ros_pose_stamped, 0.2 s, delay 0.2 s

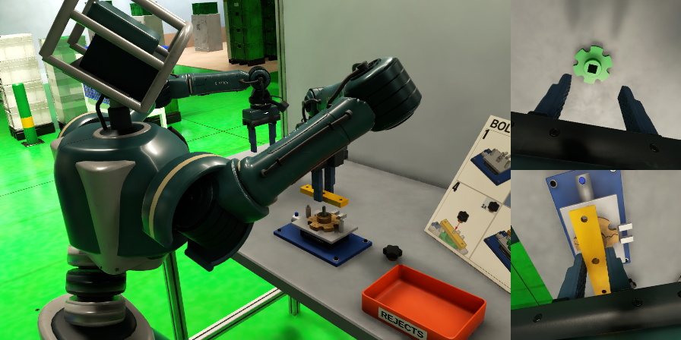R 407 -143 125, 0 0 -100, 100 0 0, 25. L 562 245 112, 0 0 -100, -100 5 0, 62. Base. Camera -275 -760 555, 58 73 -37, 76 -64 -6
right_pose: {position: {x: 0.4067, y: -0.1428, z: 0.1249}, orientation: {x: 0.706, y: 0.708, z: 0.000, w: 0.001}}
right_gripper: {position: 0.0252}
left_pose: {position: {x: 0.5623, y: 0.2449, z: 0.1121}, orientation: {x: 0.688, y: -0.726, z: 0.000, w: 0.001}}
left_gripper: {position: 0.0620}
base: {forward: 0.0000, left: 0.0000, turn_left: 0.000}

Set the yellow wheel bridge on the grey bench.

right_pose: {position: {x: 0.3895, y: -0.1433, z: 0.1252}, orientation: {x: 0.706, y: 0.708, z: 0.000, w: 0.001}}
right_gripper: {position: 0.0001}
left_pose: {position: {x: 0.5623, y: 0.2448, z: 0.1121}, orientation: {x: 0.688, y: -0.726, z: 0.000, w: 0.001}}
